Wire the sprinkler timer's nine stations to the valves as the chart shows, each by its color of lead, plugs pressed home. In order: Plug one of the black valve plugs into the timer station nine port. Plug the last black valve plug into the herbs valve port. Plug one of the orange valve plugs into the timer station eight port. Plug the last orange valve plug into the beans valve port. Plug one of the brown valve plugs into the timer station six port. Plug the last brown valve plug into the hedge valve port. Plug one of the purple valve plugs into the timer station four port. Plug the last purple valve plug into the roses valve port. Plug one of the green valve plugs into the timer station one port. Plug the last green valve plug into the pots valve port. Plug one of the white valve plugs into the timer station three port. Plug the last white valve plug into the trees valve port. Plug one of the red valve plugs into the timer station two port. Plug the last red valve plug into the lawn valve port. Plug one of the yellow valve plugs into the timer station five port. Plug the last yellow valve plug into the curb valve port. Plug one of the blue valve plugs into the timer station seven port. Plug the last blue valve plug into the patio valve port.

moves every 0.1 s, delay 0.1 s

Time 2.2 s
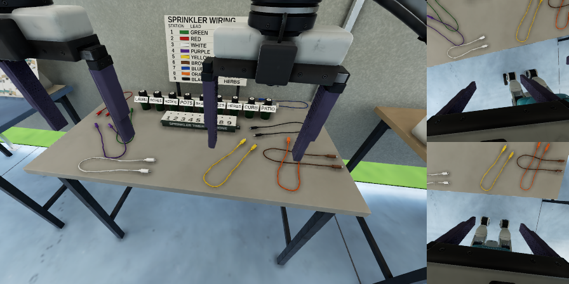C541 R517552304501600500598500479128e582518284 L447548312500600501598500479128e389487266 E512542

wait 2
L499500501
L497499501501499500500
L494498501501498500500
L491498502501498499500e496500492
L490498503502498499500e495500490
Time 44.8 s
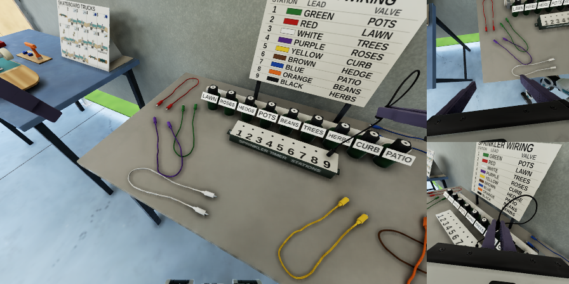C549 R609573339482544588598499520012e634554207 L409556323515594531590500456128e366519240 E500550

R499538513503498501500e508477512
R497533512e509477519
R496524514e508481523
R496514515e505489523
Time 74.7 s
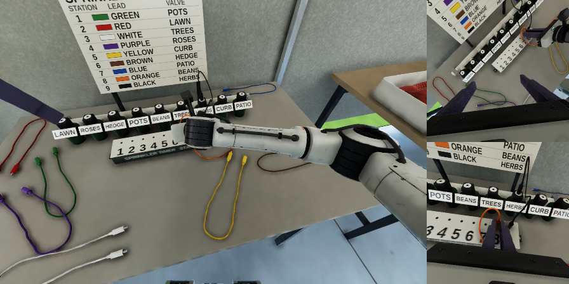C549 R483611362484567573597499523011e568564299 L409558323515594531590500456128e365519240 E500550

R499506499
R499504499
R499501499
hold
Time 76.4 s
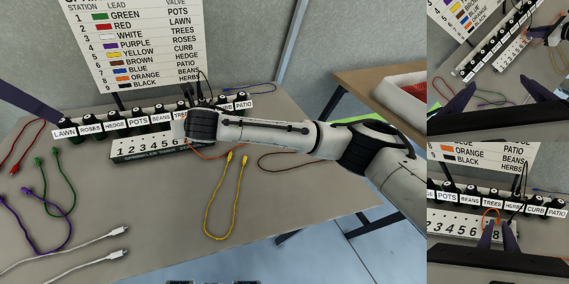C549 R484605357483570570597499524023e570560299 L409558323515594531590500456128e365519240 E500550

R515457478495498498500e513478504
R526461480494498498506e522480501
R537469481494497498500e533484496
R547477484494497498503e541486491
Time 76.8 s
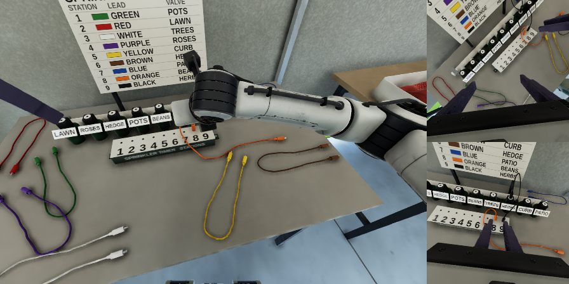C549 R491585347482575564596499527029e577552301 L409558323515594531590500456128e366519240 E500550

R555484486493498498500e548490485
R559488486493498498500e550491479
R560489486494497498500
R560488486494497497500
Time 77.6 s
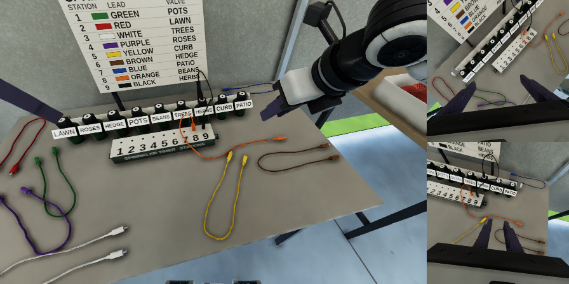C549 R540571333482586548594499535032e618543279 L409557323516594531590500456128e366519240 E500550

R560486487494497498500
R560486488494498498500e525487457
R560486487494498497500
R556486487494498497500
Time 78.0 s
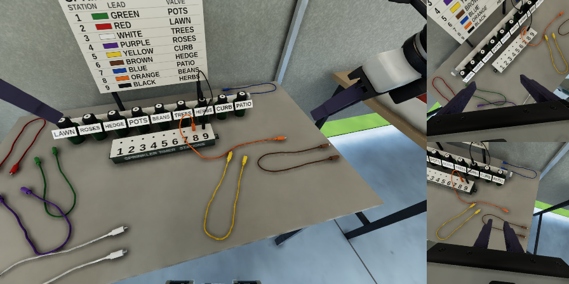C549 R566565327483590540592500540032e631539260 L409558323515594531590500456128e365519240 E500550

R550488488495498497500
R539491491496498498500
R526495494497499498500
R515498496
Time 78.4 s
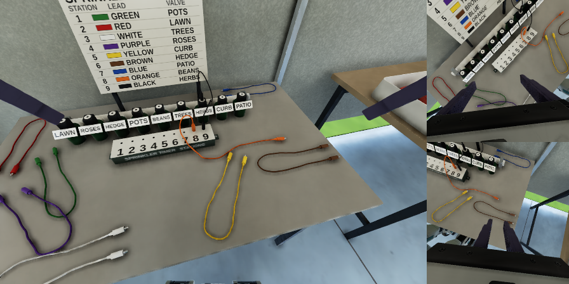C549 R586561323484593534590500543032e636536248 L409558323515594531590500456128e365520240 E500550

hold
hold
hold
hold
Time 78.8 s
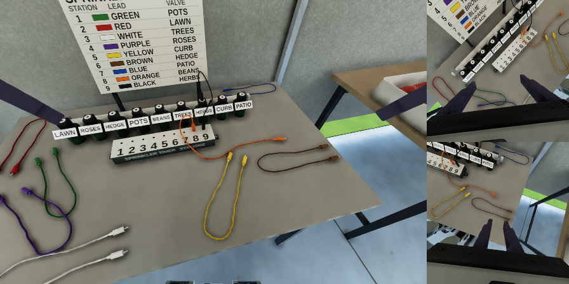C549 R592560321485594532590499543032e636535246 L409558323515594531590500456128e365520240 E500550

R497503504498497499500
R492506508495493497500
R484511515491488494500
R478515520488484492500e477501553
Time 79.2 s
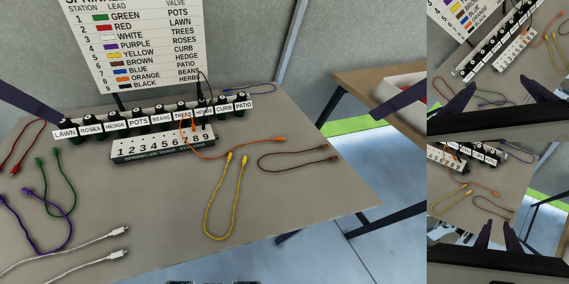C549 R590561323486595528588499548032e635536251 L409558323515594531590500456128e365520240 E500550

R472519526487479490500e470491557
R468520530486477487500e461481557 Le501499500
R467522531487476485500e454475553
R467523530489476484500e448476548
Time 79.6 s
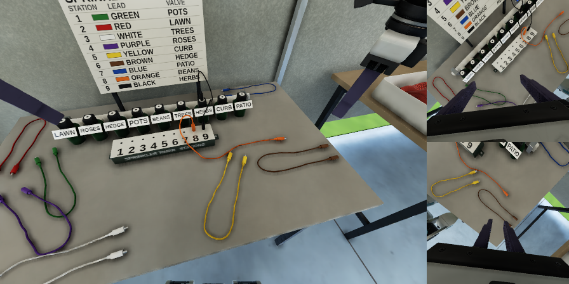C549 R577570336499600501566500575032e621532276 L409558323515594531590500456128e365519240 E500550

R468523530491476483500e442475542
R469523530492476482500e436478536
R471526528494476482500e434483529
R475531524496476481500e439495521
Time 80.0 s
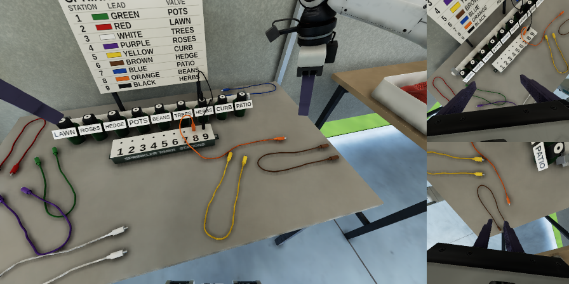C549 R563580348527596490534500594032e595522295 L409558323515594531590500456128e366519239 E500550

R481538518498476481500e450509515
R486543514499477482500
R492545511500481485500
R496543509500485489500
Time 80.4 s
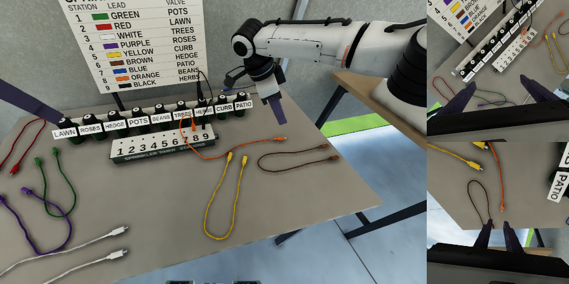C549 R555597356555584500500500600032e571525303 L409558323515594531590500456128e366519239 E500550

R502538506500491494500
R506531503501496498500
R506522501
R504513500
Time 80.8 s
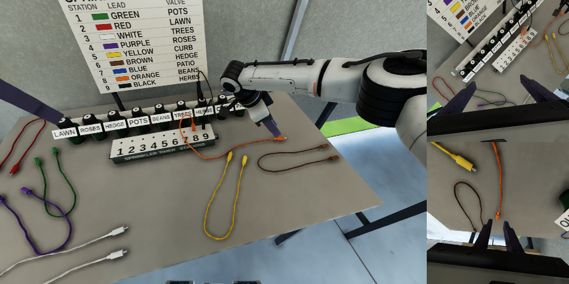C549 R556611358561579506489500599032e566534304 L409558323515594531590500456128e366519239 E500550

R502506501
hold
hold
hold
R504506500500500500496
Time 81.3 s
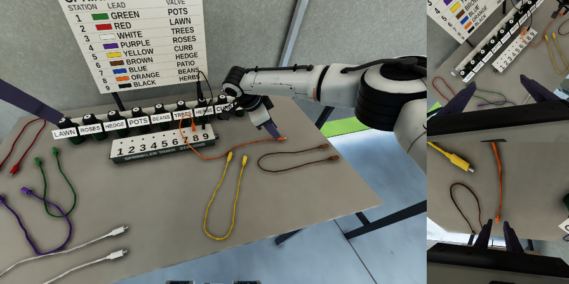C549 R557614358561579507489500599032e566536304 L409558323515594531590500456128e366519239 E500550

R508513501500499500494
R511516501
R511516501e505505499
R510513500e503503500
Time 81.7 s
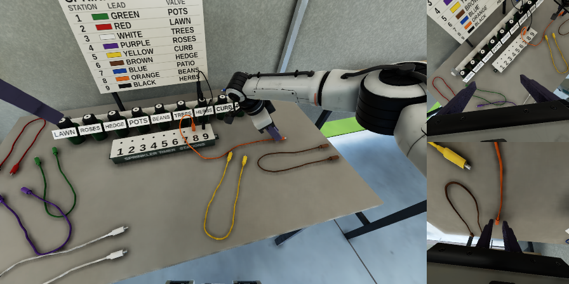C549 R560619359561579507488500599026e568539304 L409558323515594531590500456128e366519239 E500550

R507509500
hold
hold
R501502501500500500474
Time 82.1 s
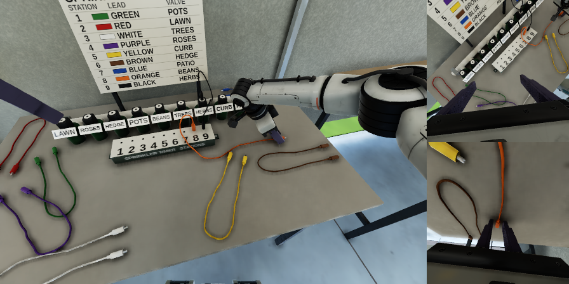C549 R563622359561579507488500599027e569540304 L409558323515594531590500456128e366519240 E500550

hold
hold
hold
hold
hold
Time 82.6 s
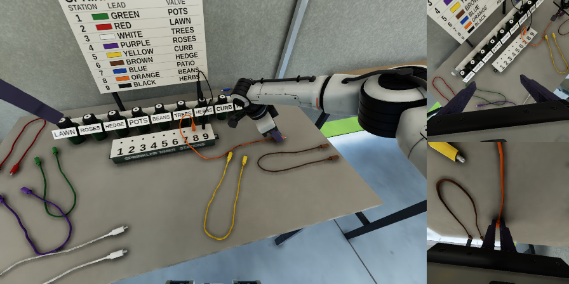C549 R563622359561579508488500599012e569540304 L409558323515594531590500456128e366519240 E500550

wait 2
R500498500
R498492500500500501500
R492480501499502504500
R486469502499504509500
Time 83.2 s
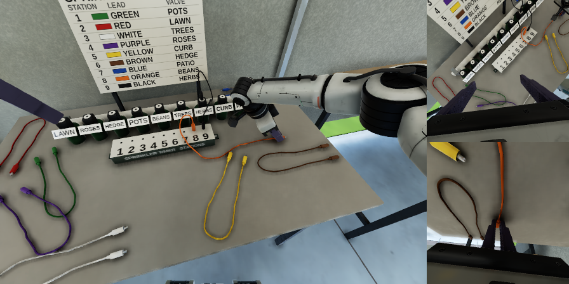C549 R563622359561579508488500599012e570539304 L409558323515594531590500456128e366519239 E500550

R479459504499506514500
R474453504499508518500
R474448502500510521500e512473496
R476445500500511523500e516472494
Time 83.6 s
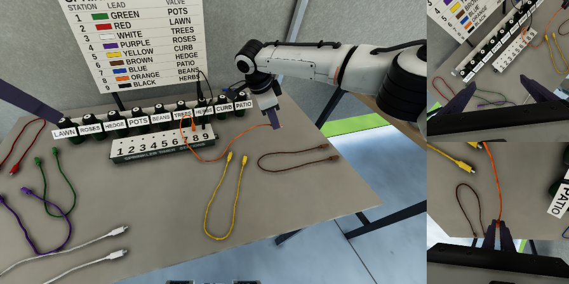C549 R554604360544590502497499600012e572530303 L409558323515594531590500456128e366519239 E500550

R473447502501510523500
R467453505502510523500
R457466506503511523500
R447478506504511524500
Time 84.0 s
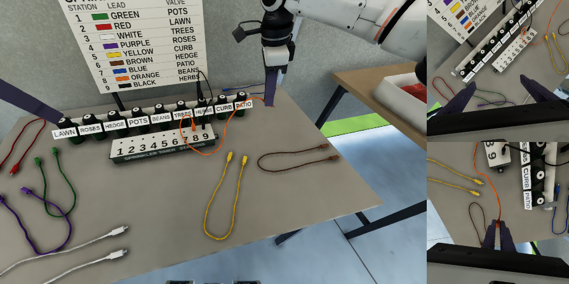C549 R542581361510599500513499599012e578520301 L409558323515594531590500456128e366519239 E500550

R437488507506510524500e503504500
R431493507507511524500e503508501
R429494507507511523500e501511501
R430494507508510523500e502513501
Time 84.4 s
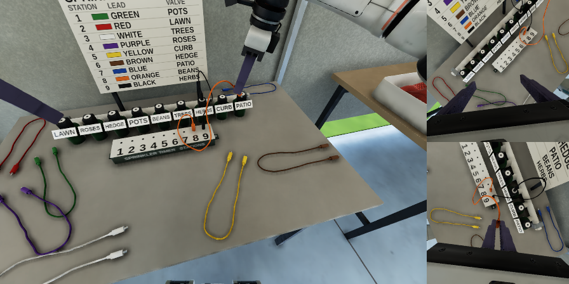C549 R515574364475597509530499595012e578522301 L409558323515594531590500456128e366519239 E500550

R432495508509510523500e501516502
R434495510511511523500e498516503
R435499510511510521500
R438505508511509519500
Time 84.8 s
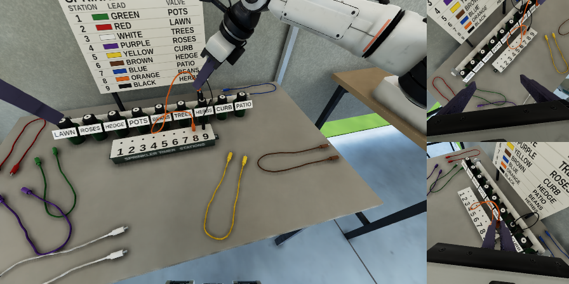C549 R485571368448581527545499589012e577527302 L409558323515594531590500456128e365519239 E500550

R448516507510508516500
R460527507508506512500
R473535506505503507500
R483538505e486519500
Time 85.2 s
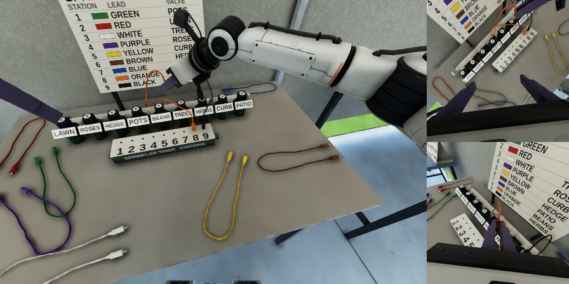C549 R463577372435562544556500583012e571536304 L409557323515594531590500456128e366519240 E500550

R487532506501500501500
R487521508
R487511509
R489503508
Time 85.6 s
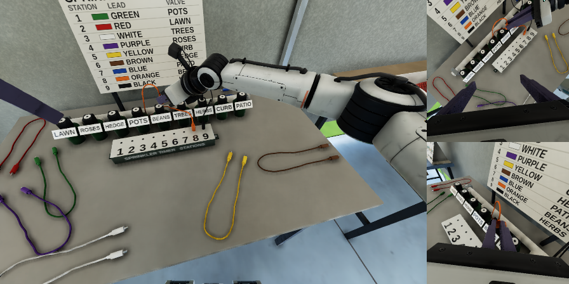C549 R456590375434560545557500582012e563544304 L409558323515594531590500456128e366519239 E500550

R492501506
R495501504
R497500502
hold
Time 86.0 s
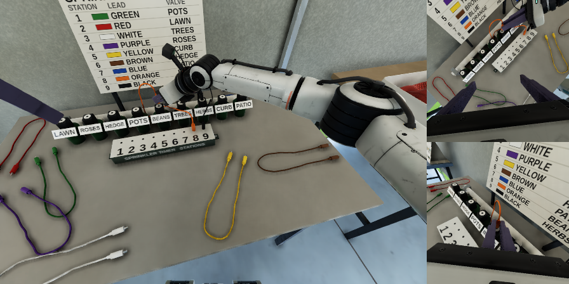C549 R452591377434560545557500582012e557545303 L409558323515594531590500456128e366519239 E500550

hold
R499502501
R498504501
R498506500
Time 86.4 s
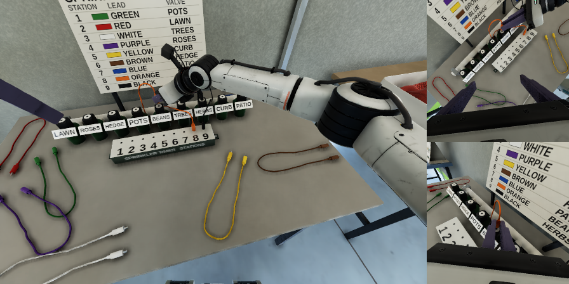C549 R452592378434560546557500582012e557546303 L409558323515594531590500456128e366519239 E500550

R499507500
R500509500
R500512500
R500515500
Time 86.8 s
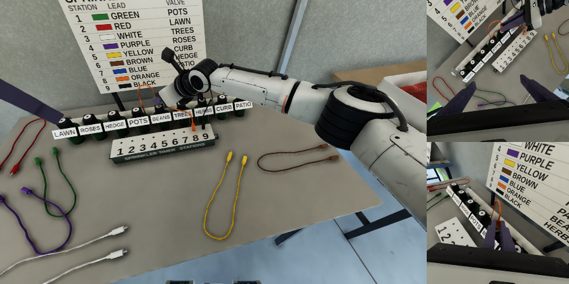C549 R451593378433558546557499582012e556547304 L409558323515594531590500456128e365519240 E500550

R500517499
R501517499
hold
R501514498
R501511498
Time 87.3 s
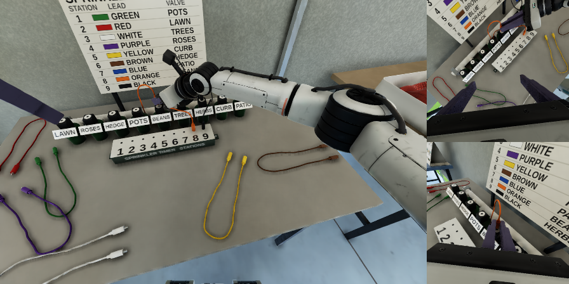C549 R451593379432557547557499582012e556548304 L409558323515594531590500456128e365519240 E500550

R501509498
R501506499
hold
hold
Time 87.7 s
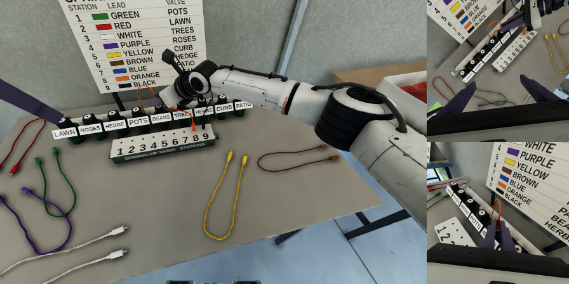C549 R451594378434559546557499582012e556547303 L409558323515594531590500456128e365519240 E500550

hold
R502502499503500504500
R503502498506500509500
R503505498504500507500e515509498
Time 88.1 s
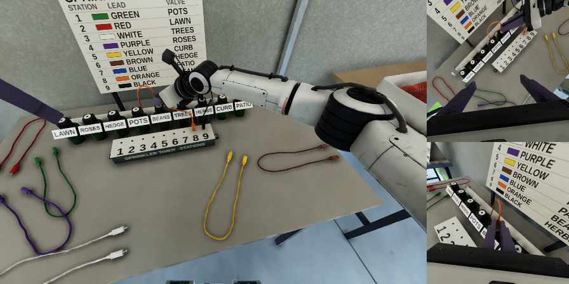C549 R451594378432556547557499582012e558548303 L409558323515594531590500456128e366519240 E500550

R501508499501500502500e503505499
R501512499e498503500
R501514500499500499500
R501514500
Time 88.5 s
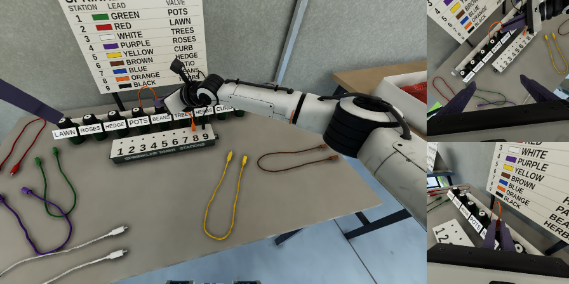C549 R452594378428548550557499582012e561551303 L409558323515594531590500456128e365519240 E500550

hold
R501508499
R501505499
R501502499
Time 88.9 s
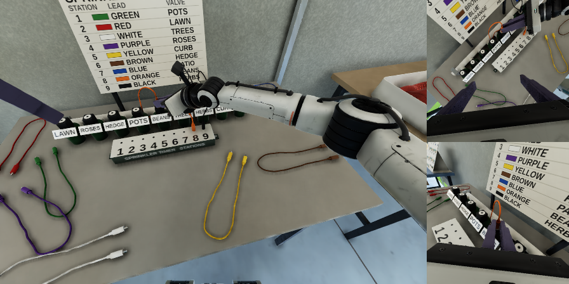C549 R452595378428548550557499582012e561552303 L409558323515594531590500456128e365519240 E500550

R501500499
hold
R502499499
hold
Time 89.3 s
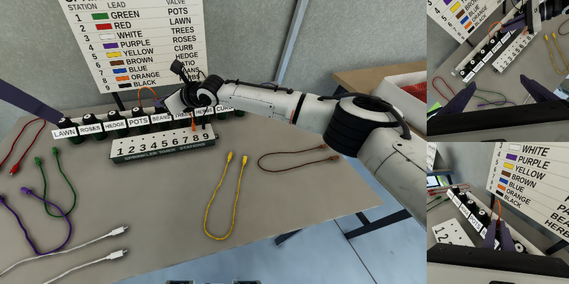C549 R452595377428549550557499582012e561551302 L409558323515594531590500456128e366519239 E500550

hold
R502499499500500500515
R502499499500500500511
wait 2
R501499499
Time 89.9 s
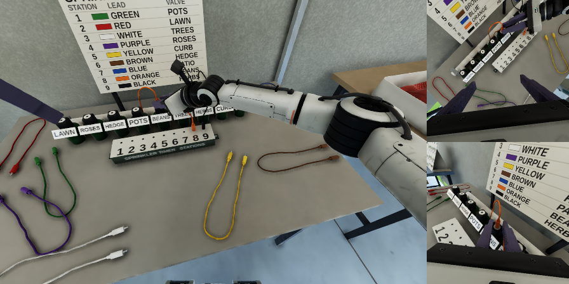C549 R452595377428549550557499582027e562551303 L409558323515594531590500456128e366519239 E500550

R503497498
R507492495499500499500
R512486491498499498500
R517478487497497495500
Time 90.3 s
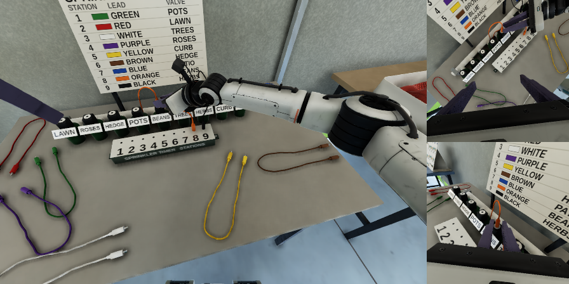C549 R454593376429550549557499582023e564550303 L409558323515594531590500456128e366519239 E500550

R524471484495495491500
R531468482493493487504
R539471482491491483500
R547479483489489481508e511468498
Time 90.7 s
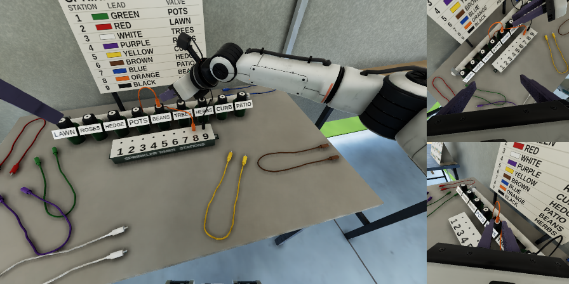C549 R464581370433562541551498586023e573539303 L409558323515594531590500456128e366519239 E500550

R555489485489489480500e510473497
R561498487490488478500e506478497
R565504488491488477500
R567506487492489477500
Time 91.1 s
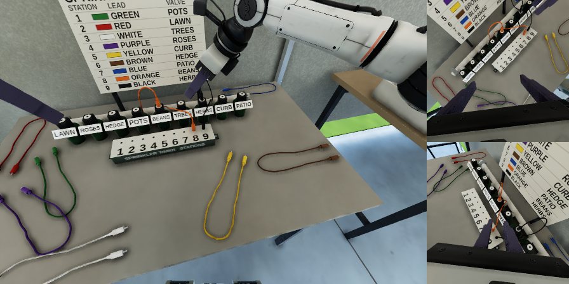C549 R488576363450584521536498593031e578527302 L409558323515594531590500456128e365519239 E500550

R569508486492489476500
R570508487493488475504e504485496
R569507487495488475500e506485496
R570506487496489475500e509488495
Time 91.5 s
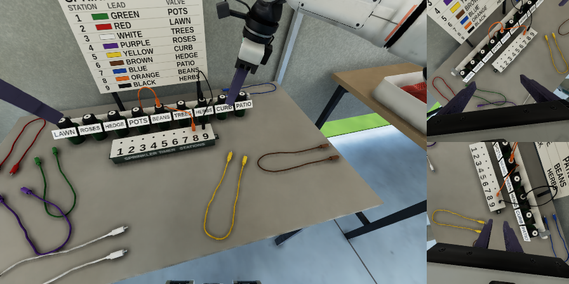C549 R517578357480598505519499598031e582522300 L409558323515594531590500456128e365519239 E500550

R571507487497489474500e512491494
R570509488498489474497e515493493
R567512488499488474500e517495492
R563518489500488475500e517499493
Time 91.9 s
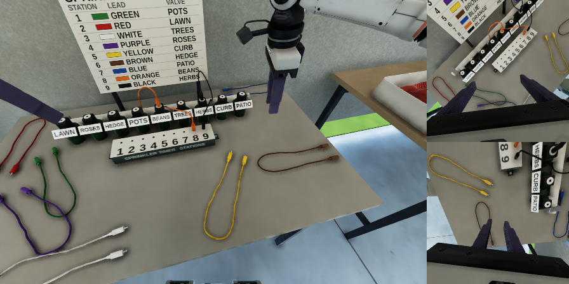C549 R544581353512599501504498600035e588518297 L409558323515594531590500456128e366519239 E500550

R559524490501489475500e515503494
R554529491502490476500
R550534492503490478500
R543537494503491481500
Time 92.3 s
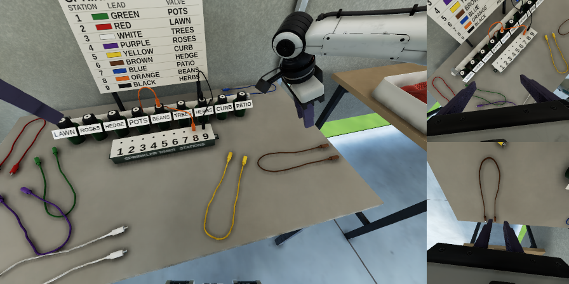C549 R574591347551586509484499599032e595519294 L409558323515594531590500456128e366519239 E500550

R534538496503493486500
R525534498502496491500
R516528500501498496500e501512501
R510521502e498507502
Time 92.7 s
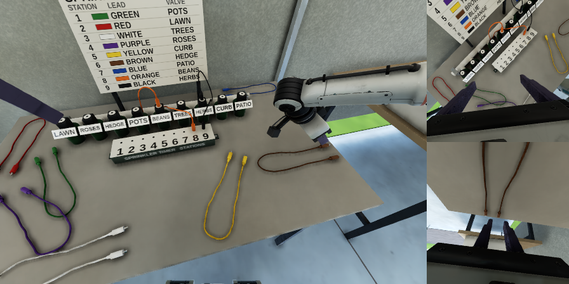C549 R590607345567572519474500596032e599527294 L409558323515594531590500456128e366519239 E500550

R505514502500500500500e499505501
R503507501e501505500
hold
hold
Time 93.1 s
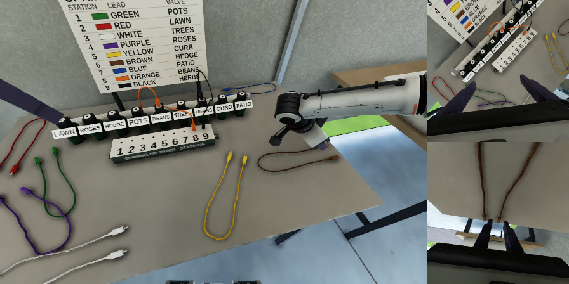C549 R592614346568571519473500596032e599529294 L409558323515594531590500456128e366519239 E500550

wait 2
R500500500
R502503501500500500497
R507506504500501500507
R511509506500502500504
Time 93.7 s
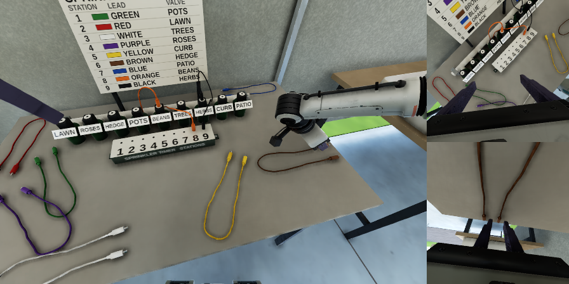C549 R593615346568571519473500596032e599530294 L409558323515594531590500456128e366519239 E500550

R513512507
R512512506
R510510504
R507508502
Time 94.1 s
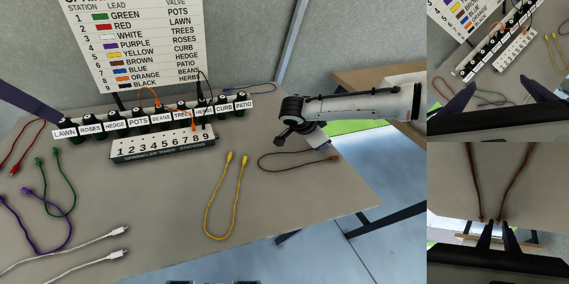C549 R598619349568571517475500597026e599533294 L409558323515594531590500456128e366519239 E500550

R506507501
R505505501
hold
hold
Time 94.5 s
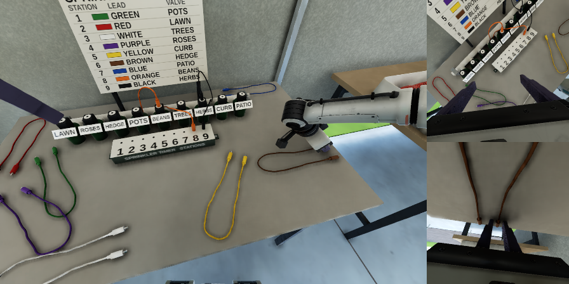C549 R601622350568571518475500597026e600534294 L409558323515594531590500456128e366519240 E500550

R502502501500500499474
hold
hold
R502502500
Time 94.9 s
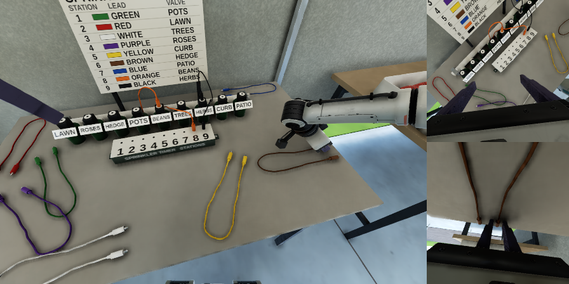C549 R601622350568571518475500597025e600535294 L409558323515594531590500456128e366519240 E500550

hold
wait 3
R500497500500501501500
R499491500
R492480501499503504500
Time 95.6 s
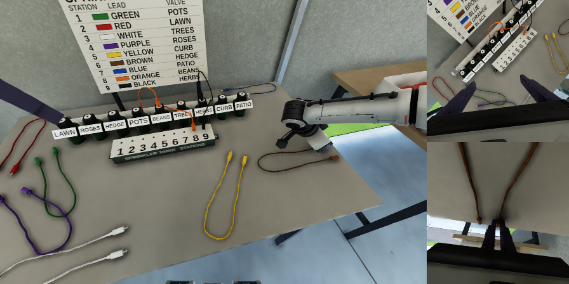C549 R601622350569571518475500597012e600534294 L409558323515594531590500456128e366519240 E500550

R483472500498506508500
R474463500498510512500e497479500
R466458501498513516500
R461453501498515519500
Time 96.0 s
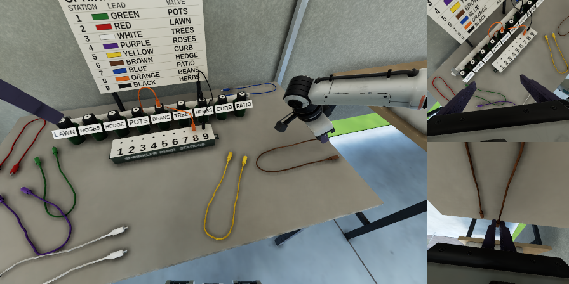C549 R594610350561579511484499599012e600528293 L409558323515594531590500456128e366519239 E500550

R459452499499516520500
R455456497501516520500
R451461496502516520500e495486500
R446469496503516521500e495487500
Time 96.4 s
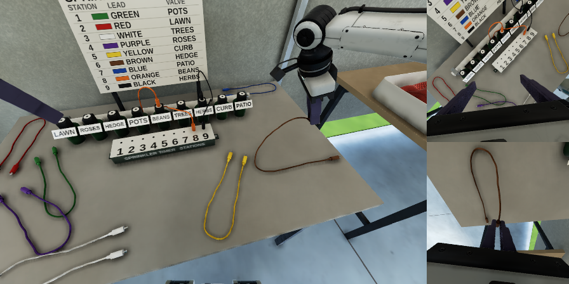C549 R576589350536593499508498600012e599520293 L409558323515594531590500456128e366519239 E500550

R441477496504517521500
R436486497506517521500
R433492498507516520500
R434496499508516520500e500503501
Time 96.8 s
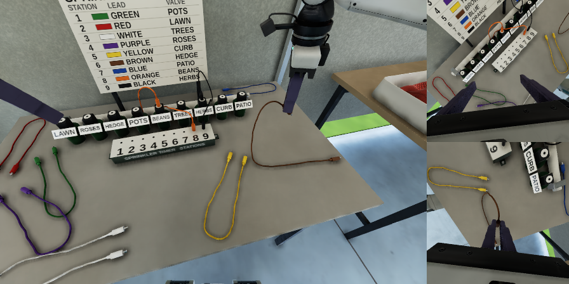C549 R550578348505600500533498594012e597517293 L409558323515594531590500456128e366519239 E500550

R435499500509516519500e501503500
R435501499511516518500e500504501
R434502499512516518500e497506503
R434501500513516517500e490504506
